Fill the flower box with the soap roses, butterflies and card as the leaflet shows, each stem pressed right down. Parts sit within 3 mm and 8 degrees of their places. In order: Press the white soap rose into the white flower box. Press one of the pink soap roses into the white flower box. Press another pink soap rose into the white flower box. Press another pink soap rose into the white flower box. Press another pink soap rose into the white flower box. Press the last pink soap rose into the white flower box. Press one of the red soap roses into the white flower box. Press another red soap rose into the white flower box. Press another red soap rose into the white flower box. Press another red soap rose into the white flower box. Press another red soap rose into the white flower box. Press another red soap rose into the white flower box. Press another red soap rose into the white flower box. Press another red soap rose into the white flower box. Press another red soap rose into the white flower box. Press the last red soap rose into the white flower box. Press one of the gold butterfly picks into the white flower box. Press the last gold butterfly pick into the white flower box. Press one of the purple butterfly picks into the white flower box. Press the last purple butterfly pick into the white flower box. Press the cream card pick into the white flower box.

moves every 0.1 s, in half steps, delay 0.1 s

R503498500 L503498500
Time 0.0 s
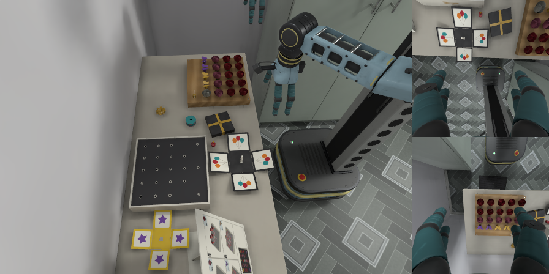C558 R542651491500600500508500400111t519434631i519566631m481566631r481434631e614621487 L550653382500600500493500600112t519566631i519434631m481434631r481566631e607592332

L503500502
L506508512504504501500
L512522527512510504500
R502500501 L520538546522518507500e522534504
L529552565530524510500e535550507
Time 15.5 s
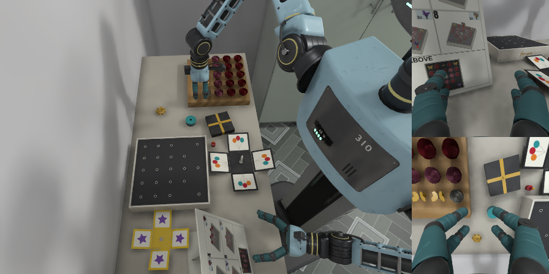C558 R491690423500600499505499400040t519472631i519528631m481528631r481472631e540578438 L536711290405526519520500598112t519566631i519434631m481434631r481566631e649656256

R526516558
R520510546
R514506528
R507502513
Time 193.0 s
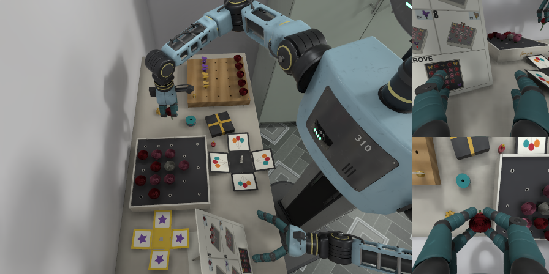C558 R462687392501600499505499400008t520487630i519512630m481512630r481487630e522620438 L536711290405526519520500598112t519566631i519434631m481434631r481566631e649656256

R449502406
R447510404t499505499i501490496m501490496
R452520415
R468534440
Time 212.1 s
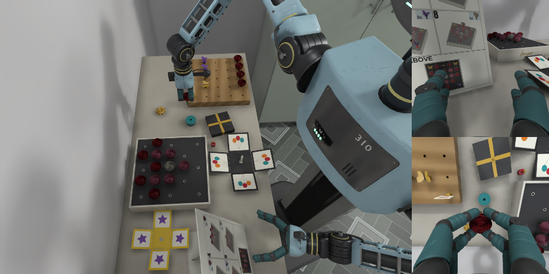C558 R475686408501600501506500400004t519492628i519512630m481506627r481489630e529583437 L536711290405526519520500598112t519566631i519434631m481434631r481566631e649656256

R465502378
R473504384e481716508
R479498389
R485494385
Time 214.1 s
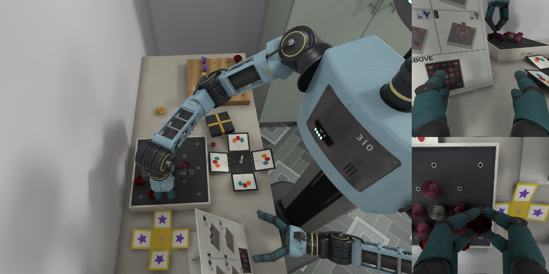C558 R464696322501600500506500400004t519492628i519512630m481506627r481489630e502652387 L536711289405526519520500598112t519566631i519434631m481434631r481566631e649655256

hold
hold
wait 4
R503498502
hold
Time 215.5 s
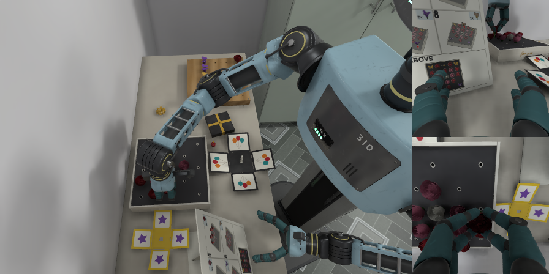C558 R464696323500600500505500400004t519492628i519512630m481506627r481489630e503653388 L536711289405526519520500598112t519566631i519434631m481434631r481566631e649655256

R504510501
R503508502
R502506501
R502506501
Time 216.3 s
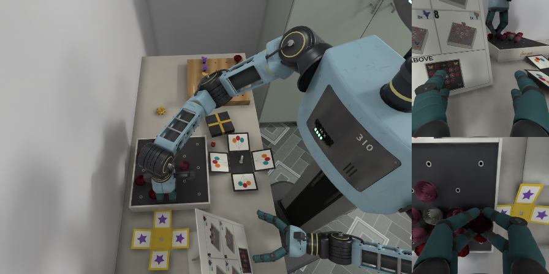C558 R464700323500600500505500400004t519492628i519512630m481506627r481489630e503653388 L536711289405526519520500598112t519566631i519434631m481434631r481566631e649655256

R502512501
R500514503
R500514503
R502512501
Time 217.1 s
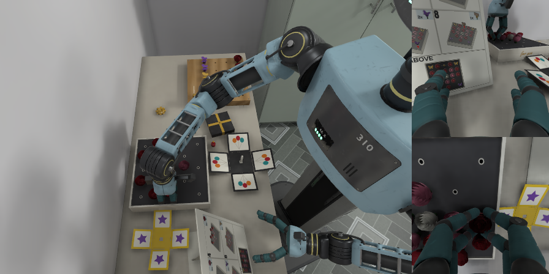C558 R464704323501600500505500400004t519492628i519512630m481506627r481489630e504654388 L536711289405526519520500598112t519566631i519434631m481434631r481566631e649655256

R500510503
R500510503r500509496
R500508503
R500510503
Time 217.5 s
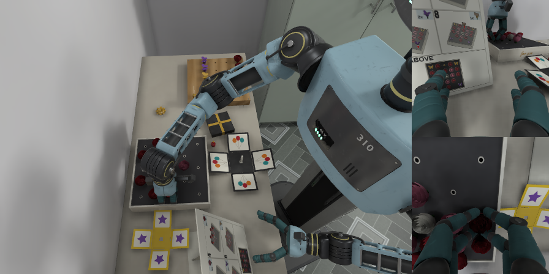C558 R464706323500600500506500400004t519492628i519512630m481506627r481490630e505655388 L536711289405526519520500598112t519566631i519434631m481434631r481566631e649655256

R500512503
R502512504
R500498503
hold
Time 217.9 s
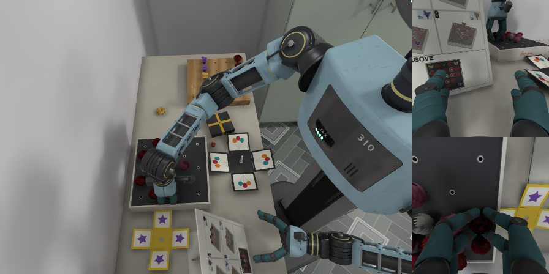C558 R464706323500600500505500400003t519492628i519512630m481506627r481490629e505655388 L536711289405526519520500598112t519566631i519434631m481434631r481566631e648655256

hold
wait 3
R502500504m500498499r500508497
Rt500496501i500497498m500503501r500502499
Rt500490503i500505501m500511503r500493501
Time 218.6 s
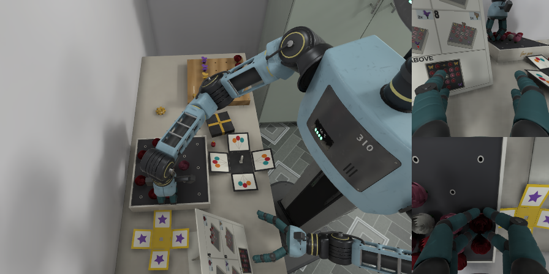C558 R464706323500600500506500400004t519492628i519512630m481507627r481490629e504655388 L536711289405526519520500598112t519566631i519434631m481434631r481566631e649655256

Rt500487503i500509501m500515503r500488502
Rt500490502i500509501m500514503r500488502
Ri500508501m500511502
Ri500503500m500505501r500497500
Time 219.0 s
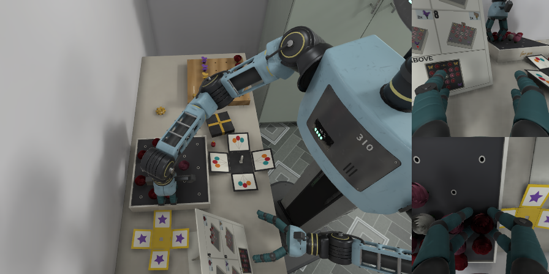C558 R464706323500600500505500400026t519479631i519522631m481522631r481479631e505655388 L536711289405526519520500598112t519566631i519434631m481434631r481566631e649655256

Rm500501500r500499500
Ri500499500m500499500
hold
Rm500499500
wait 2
R503486500
R503472500
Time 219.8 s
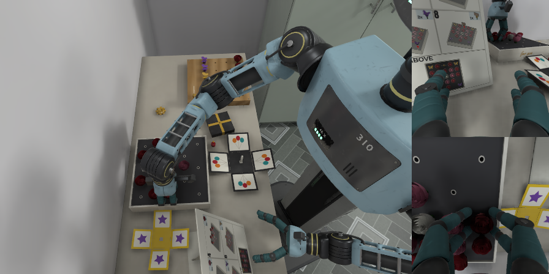C558 R464706323500600500505500400027t519478631i519522631m481523631r481478631e505655388 L536711289405526519520500598112t519566631i519434631m481434631r481566631e649655256

R503452502
R506440509
R512442537
R521452569
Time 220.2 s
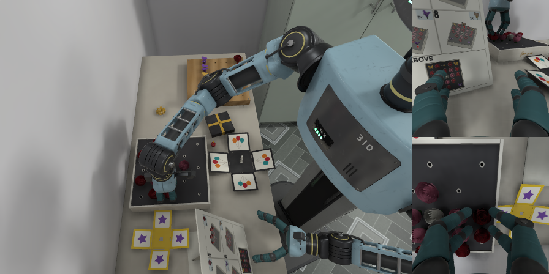C558 R465698324500600500506500400027t519478631i519522631m481522631r481478631e503653389 L536711289405526519520500598112t519566631i519434631m481434631r481566631e649655256

R526470598
R527486613
R531496621
R534500624
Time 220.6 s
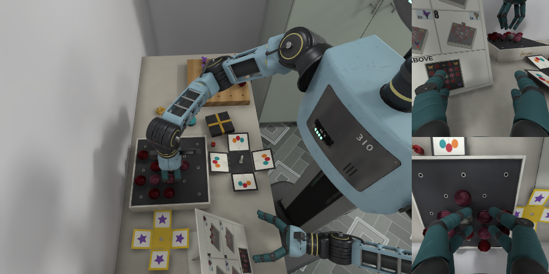C558 R469693340500600499505499400027t519478631i519522631m481522631r481478631e506651403 L536711289405526519520500598112t519566631i519434631m481434631r481566631e649655256

R535504622
R535504619501502498500
R533504618
R532502620
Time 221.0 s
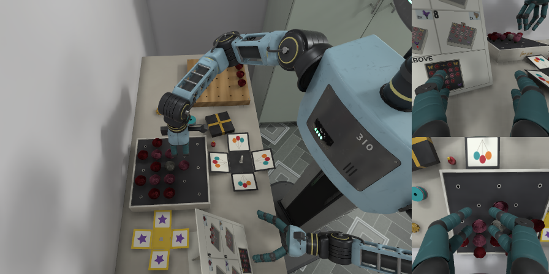C558 R475694364500600499505499400027t519478631i519522631m481522631r481478631e518639428 L536711289405526519520500598112t519566631i519434631m481434631r481566631e648656256

R533498618
R537492616501498498500
R541490612e503246512
R543490611
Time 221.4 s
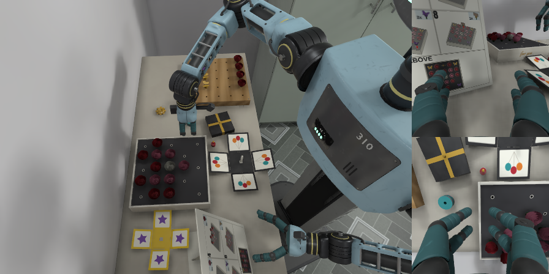C558 R481694385500600500506500400027t519478631i519522631m481522631r481478631e522605439 L536711290405526519520500598112t519566631i519434631m481434631r481566631e648655256

R545492615
R549496618
R554498617
R561500612
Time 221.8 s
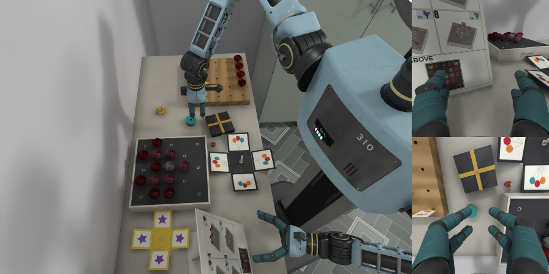C558 R488693402500600500506500400027t519478631i519522631m481522631r481478631e526583435 L536711289405526519520500598112t519566631i519434631m481434631r481566631e648655256

R567502607
R574502601
R580500593
R584498587
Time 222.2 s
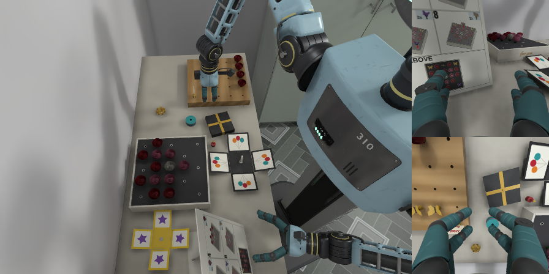C558 R499694421500600499505499400027t519478631i519522631m481522631r481478631e533572433 L536711290405526519520500598112t519566631i519434631m481434631r481566631e648655256

R591498582
R595498577
R597498577e571492506
R595502577
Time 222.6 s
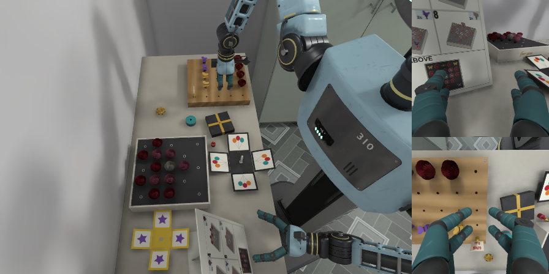C558 R517693437500600499505499400027t519478631i519522631m481522631r481478631e545568433 L536711290405526519520500598112t519566631i519434631m481434631r481566631e648655256

R591510572
R584520562
R566532548501502498500
R545540534
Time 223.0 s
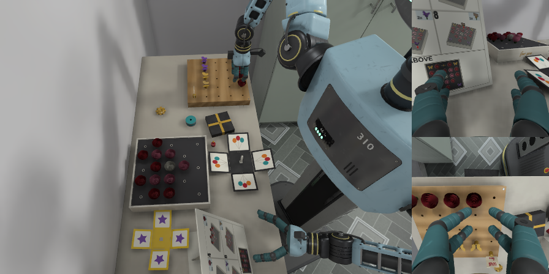C558 R532697449500600499505499400027t519478631i519522631m481522631r481478631e556571436 L536711290405526519520500598112t519566631i519434631m481434631r481566631e648656256

R523538520
R508530509
R502518501
hold
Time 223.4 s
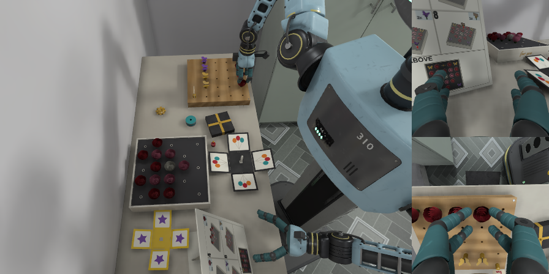C558 R535702451500600499504499400027t519478631i519522631m481522631r481478631e556575438 L536711290405526519520500598112t519566631i519434631m481434631r481566631e649656256

hold
R500498497
hold
hold
hold
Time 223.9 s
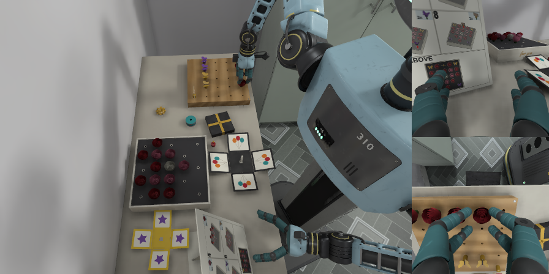C558 R535703451500600500504500400027t519478631i519522631m481522631r481478631e554575439 L536711290405526519520500598112t519566631i519434631m481434631r481566631e649656256

R498498496
hold
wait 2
R498500499
R500504497500498500500
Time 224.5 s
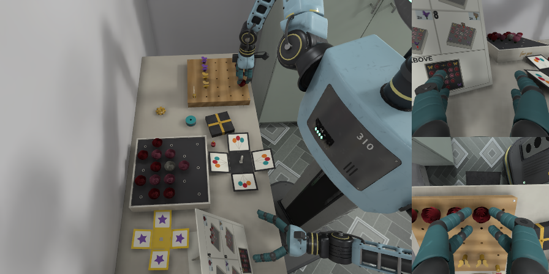C558 R534703451500600500504500400027t519478631i519522631m481522631r481478631e554575439 L536711290405526519520500598112t519566631i519434631m481434631r481566631e649656256

R498508496
R499510494
R500512497
R500512497
